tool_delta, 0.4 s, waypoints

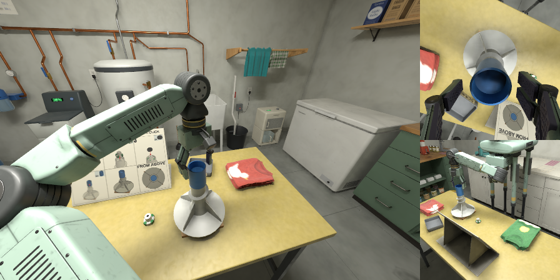R -43 311 350, 0 100 0, -81 0 -59, 85. Base. Camera 1369, 0 52 86, 100 0 0

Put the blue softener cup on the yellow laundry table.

R501499523500500501500 B500500500
